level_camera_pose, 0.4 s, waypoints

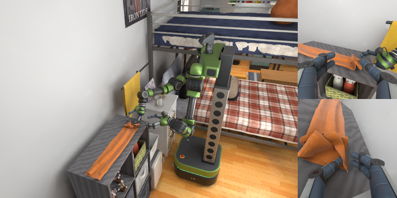R -185 1020 1271, -70 48 -52, -69 -62 37, 16, tips 0 -17 145, 12 16 147, -12 16 147. L -31 920 1139, -98 13 16, 15 -3 99, 59, tips 0 39 146, 12 -38 147, -12 -38 147. Camera 1985, -2 54 84, 100 3 0
R454755568430548448431438537016t500500500i500500500m500500500 L492730535402513516515497599059t500500500i500500500m500500500

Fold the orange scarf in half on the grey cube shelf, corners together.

R454755568430548447431437536014t500502500i500498500m500497500 L492730535402514516515497599060t500501500m500499500
